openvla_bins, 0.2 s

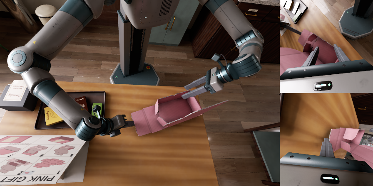R -40 162 660, 55 15 82, 77 -48 -42, 0. L 240 -6 651, -61 37 70, 41 -61 68, 66. Base. Camera 1482, 11 -43 -90

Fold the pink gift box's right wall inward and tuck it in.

128 128 128 128 128 128 0 115 132 124 137 104 118 131 128 128 128
